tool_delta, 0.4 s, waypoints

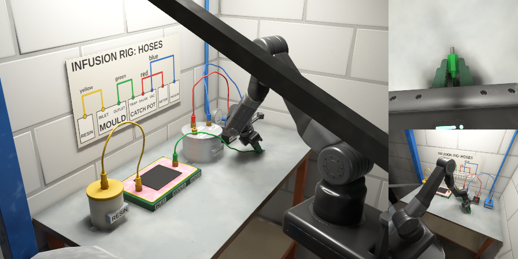R 279 764 1507, 48 84 25, 45 0 -89, 17. Base. Camera 782, 0 40 92, 100 1 0

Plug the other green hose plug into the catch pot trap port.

R518497457498492503483
